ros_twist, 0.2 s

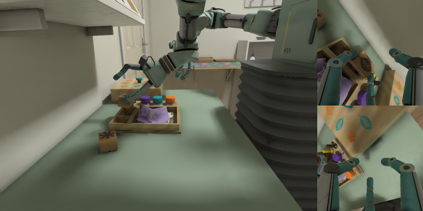R 457 -222 119, 36 13 -93, -87 -31 -38, 60, tips 0 -38 147, 33 19 146, -33 19 146. L 625 3 103, 85 9 -53, 53 -11 84, 82, tips 0 58 147, 39 -21 151, -39 -21 151. Base. Camera 455 566 261, 10 -93 -35, -99 -10 -3

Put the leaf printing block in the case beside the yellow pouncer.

right_twist: {linear: {x: 0.000, y: 0.000, z: 0.000}, angular: {x: 0.00, y: 0.00, z: 0.00}}
right_gripper: {position: 0.060}
right_thumb: {thumb_x: 0.000, thumb_y: 0.000, thumb_z: 0.000}
right_index: {index_x: 0.000, index_y: 0.000, index_z: 0.000}
right_middle: {middle_x: 0.000, middle_y: 0.000, middle_z: 0.000}
left_twist: {linear: {x: -0.008, y: 0.006, z: -0.017}, angular: {x: -0.02, y: -0.18, z: -0.04}}
left_gripper: {position: 0.067}
left_thumb: {thumb_x: 0.000, thumb_y: 0.000, thumb_z: 0.000}
left_index: {index_x: 0.000, index_y: 0.000, index_z: 0.000}
left_middle: {middle_x: 0.000, middle_y: 0.000, middle_z: 0.000}
cmd_vel: {linear: {x: 0.000, y: 0.000}, angular: {z: 0.00}}
